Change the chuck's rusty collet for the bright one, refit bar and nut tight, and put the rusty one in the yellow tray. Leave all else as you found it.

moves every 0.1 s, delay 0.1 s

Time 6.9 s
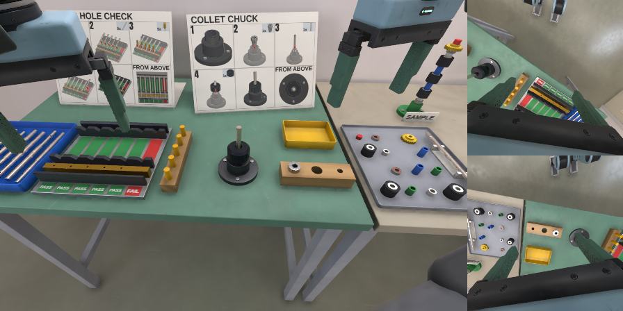C544 R552543328500600500405500468110e612489280 L451545308500600500405500468110e398524263

hold
B503500495
B511499483
B521497467
B530495452
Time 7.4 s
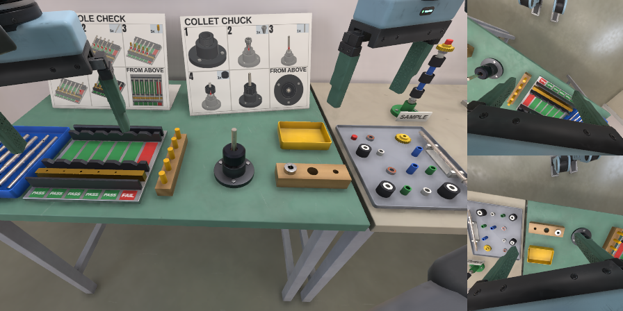C544 R552543328500600501405500468110e612489281 L451545308500600500405500468110e397524261

B537493441
B541493434
B542493432
B540493435
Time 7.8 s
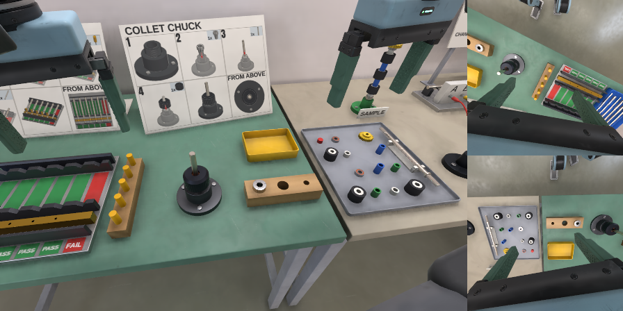C544 R552543328500600500405500468110e611489280 L451545308500600500405500468110e397524258

B536493441
B529495452
B521497466
B511498483
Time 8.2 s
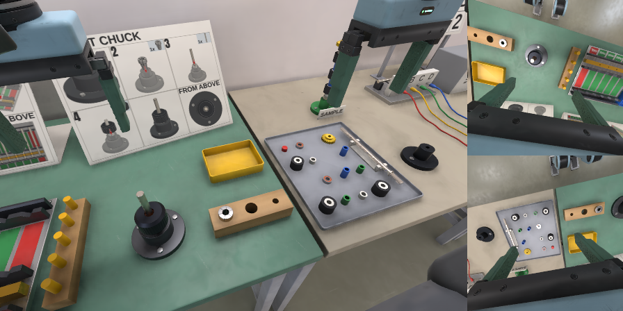C544 R552543328500600500405500468110e612489279 L451545308500600500405500468110e397524260

hold
hold
hold
hold
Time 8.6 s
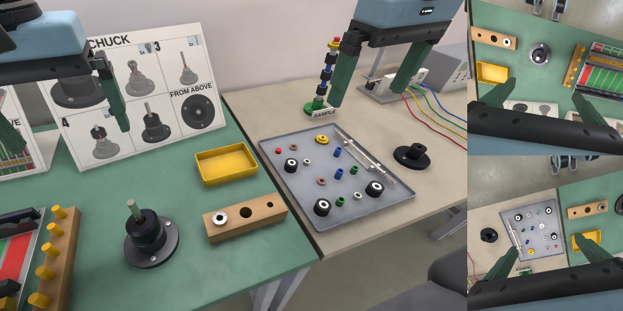C544 R552543328500600500405500468110e612489280 L451545308500600500405500468110e398524263

hold
hold
hold
L500501500500502500496
L502505499500513500500e497494496
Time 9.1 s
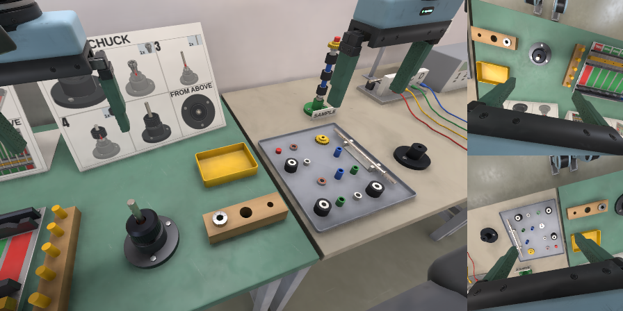C544 R552543328500600500405500468110e612489280 L451545308500600500405500468110e398524263

L505511498500527500493e496483492
L507516496500541500500e495479489
L509521494500552500493e495492493
L510523494500557500500e498507501
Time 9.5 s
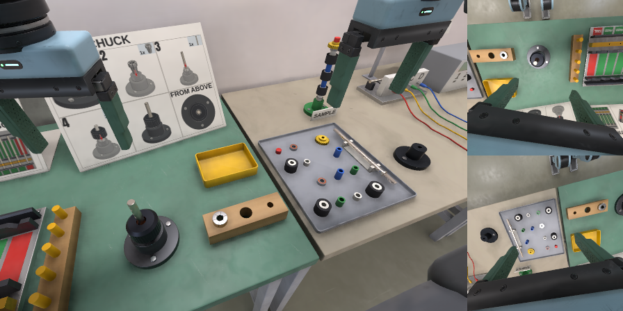C544 R552543328500600500405500468110e613489280 L452550307500600500400500505100e396519260

L510523495500559500493e499517505
L510522495500559500500e500519506
L510523495500558500494e500510503
L510523495500559500500e501505502
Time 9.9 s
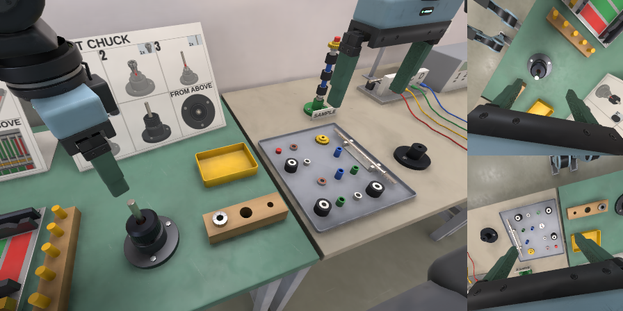C544 R552543328500600500405500468110e613489280 L457559304500600500439500579086e396524261

L509524495500559500500e500512503
L507524496500558500500e499519505
L505524497500558500500e499520503
L502525498500558500500e499518502
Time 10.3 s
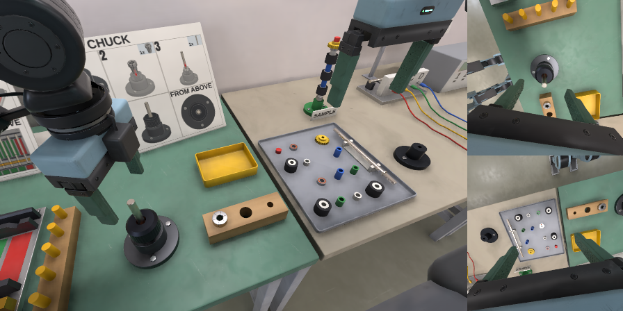C544 R552543328500600500405500468110e612489280 L461571302500600500533500594080e396532263

L500525500500559500503e497518500
L499526500500559500500e499519501
L499526500500558500495e497517499
L500525500500557500500e499515500
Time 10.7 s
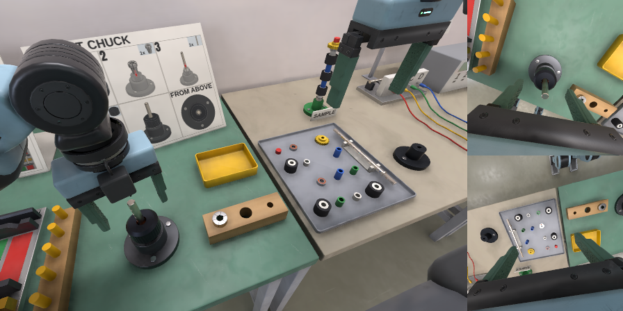C544 R552544328500600500405500468110e613489280 L461581302500600500589500545083e395538263

L500523500500552500500e498514499
L501519500500541500500e500511500
L500511500500527500500
L500505500500513500500
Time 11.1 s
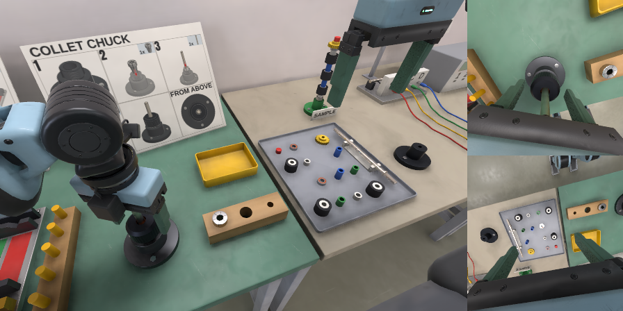C544 R552543328500600500405500468110e613489280 L461591302500600500596500472078e395543263

L500502500
hold
hold
L500500500500500500484
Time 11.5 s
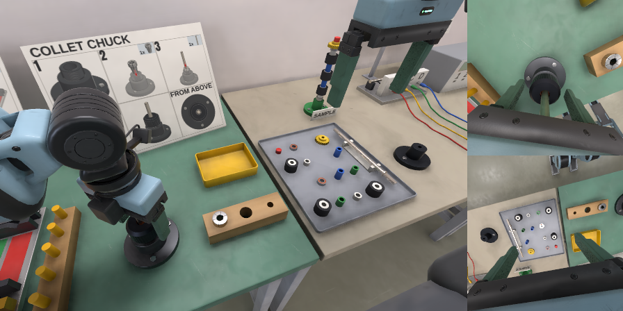C544 R552543328500600500405500468110e613489280 L461592302500600500592500461078e395544263

hold
L500499501
hold
L500500500500500500460
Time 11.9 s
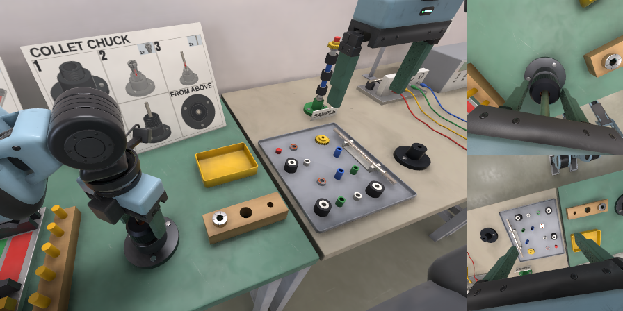C544 R552543328500600500405500468110e613489280 L461592302500600500592500461062e395544263

L500500500500500500460
L500500500500500500490
L500500500500500500490
L500500500500496500490
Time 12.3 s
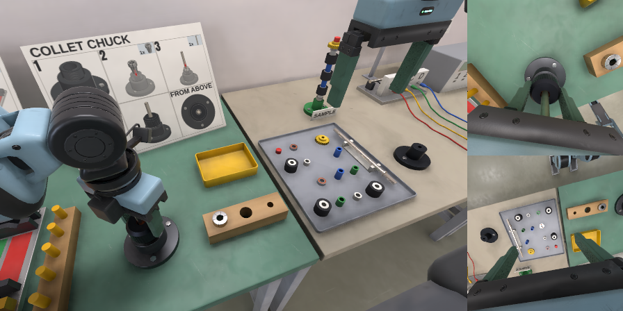C544 R552543328500600500405500468110e613489280 L461592302500600500592500461053e395544263

L500500500500476500500
L500500500500453500500
L500500500500442500500e500499500
L500500500500441500500
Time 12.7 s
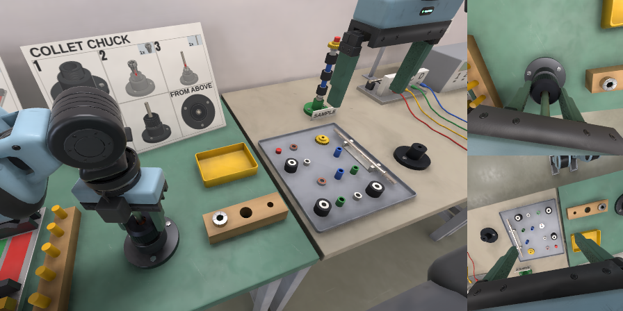C544 R552543328500600500405500468110e613489280 L461592302500600500600500507053e395545263

L500500500500441500500
L501500500500441500500e500499500
L501500500500441500500
L501500500500440500500
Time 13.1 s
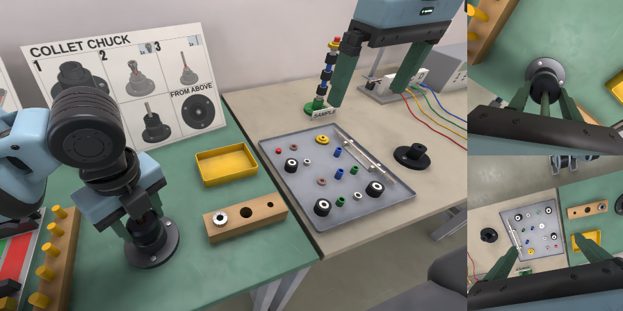C544 R552543328500600500405500468110e613489280 L461592302500600500549500587053e395544263

L501500500500440500500
L501500500500441500500e500498500
L501500500500441500500
L501500500500441500500
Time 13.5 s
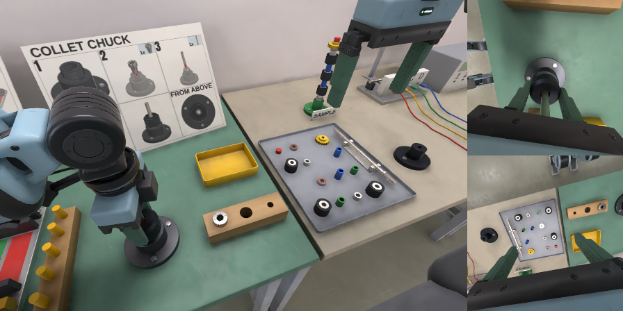C544 R552543328500600500405500468110e613489280 L461592302500600500473500596053e395545263

L501500500500441500500e500499500
L501500500500440500500
L501500500500441500500
L501500500500442500500
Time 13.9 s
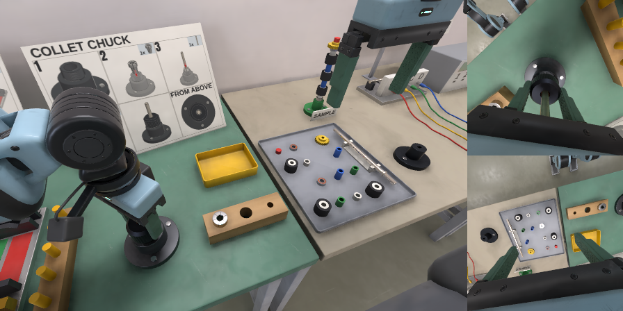C544 R552543328500600500405500468110e613489280 L461592302500600500408500540053e395544263

L500500500500442500500e500498500
L500500500500440500500
L500500500500440500500
L500500500500441500500e501499501
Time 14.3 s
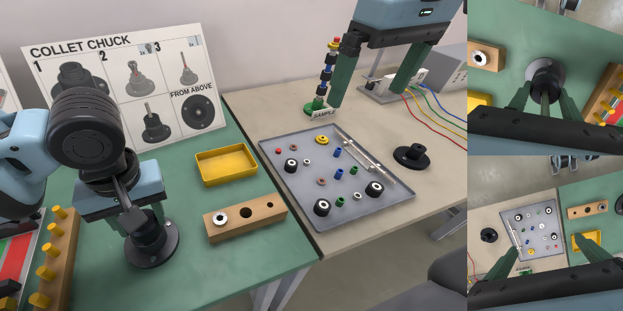C544 R552544328500600500405500468110e612489280 L461592302500600500411500455053e394544263

L500500500500441500500
L500500500500441500500
L500500500500440500500e500499500
L500500500500445500500
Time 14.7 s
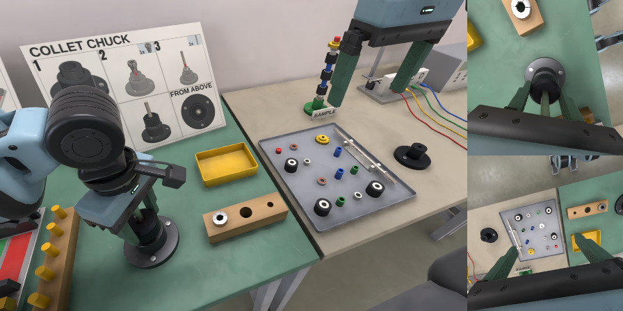C544 R552543328500600500405500468110e612489280 L461591302500600500478500402053e395544263

L500500500500465500500
hold
L500500500500498500500
hold
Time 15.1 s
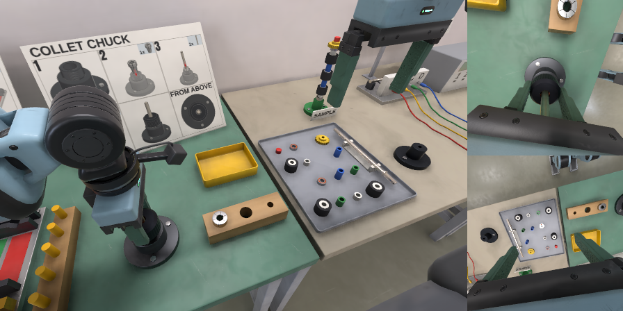C544 R552543328500600500405500468110e612489280 L461592302500600500520500402053e395544263

L500500499500500500515
L500500499500500500512
L500500500500503500500
L500500501500523500500
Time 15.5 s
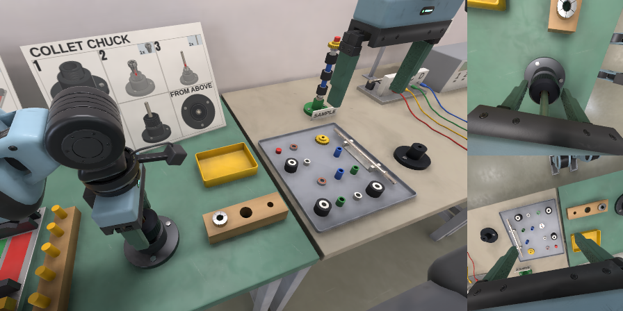C544 R552543328500600500405500468110e612489280 L461592302500600500520500402065e395544263

L500500501500545500500
L500500500500555500500e500498500
L500501500500556500500
L500501500500557500500
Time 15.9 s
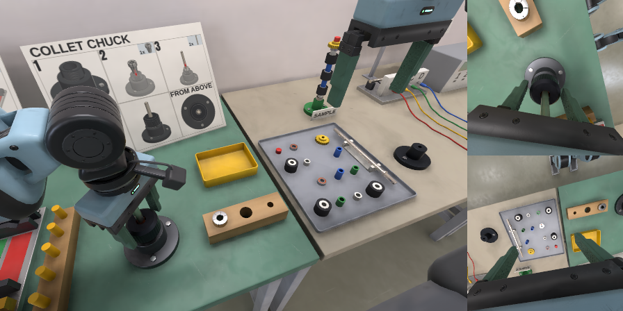C544 R552543328500600500405500468110e612489280 L461592302500600500457500410065e395544263

L500501500500558500500e500499500
L500500500500557500500
L500499500500557500500
L500500500500556500500
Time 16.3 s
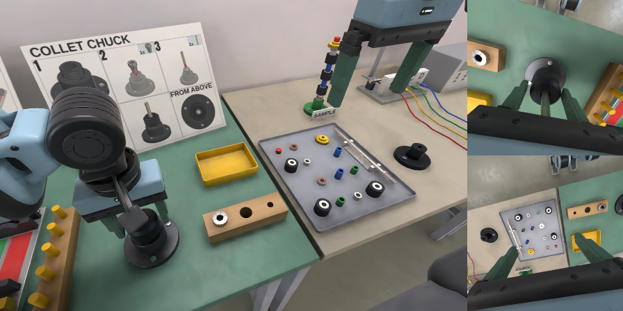C544 R552543328500600500405500468110e612489280 L461592302500600500403500474065e395544263

L500500500500557500500e500498500
L500500500500557500500
L500500500500557500500
L500500500500557500500
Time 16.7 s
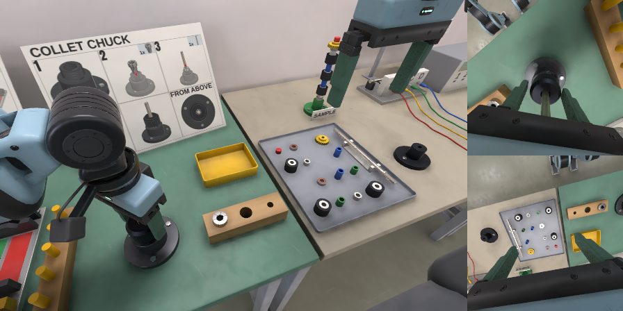C544 R552543328500600500405500468110e612489280 L461592302500600500417500556065e395544263

L500500500500557500500e500498500
L500500500500557500500
L500500500500556500500
L500500500500557500500e500499500
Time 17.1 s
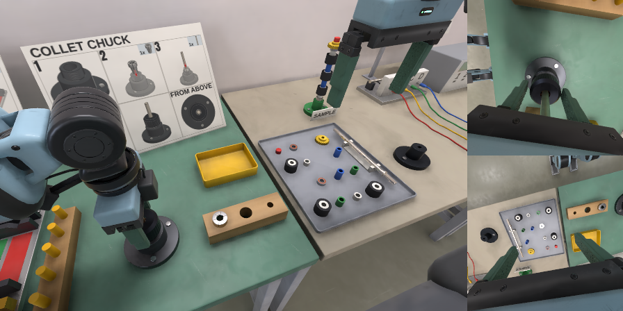C544 R552543328500600500405500468110e612489280 L461592302500600500488500599065e395544263

L500500500501557500500
L500500500501557500500
L500500500500557500500
L500500501500557500500e501498501
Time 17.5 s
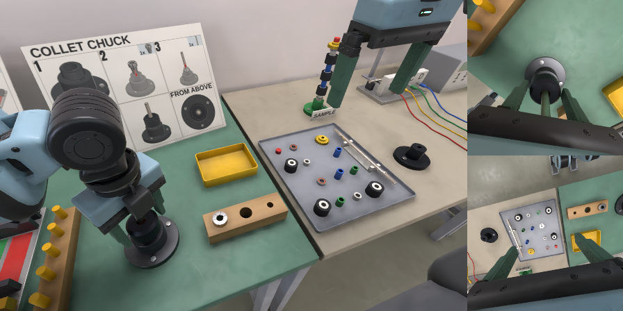C544 R552544328500600500405500468110e612489280 L461592302500600500567500574065e395545263

L500500500500557500500
L500500500500555500460
L500500500500537500460
L500500500500512500460
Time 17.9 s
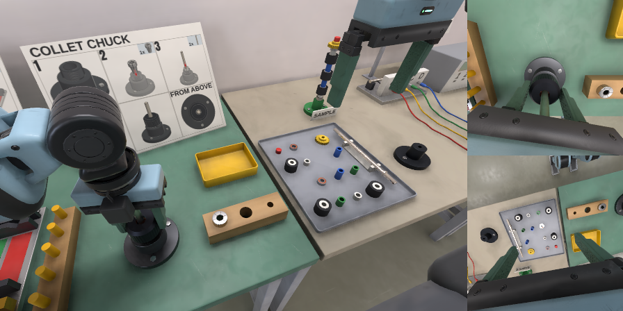C544 R552543328500600500405500468110e613489280 L461592302500600500600500503053e395545263

L500500500500481500490e500497500
L500500500500456500490
L500500500500445500490
L500500500500443500500e500499500
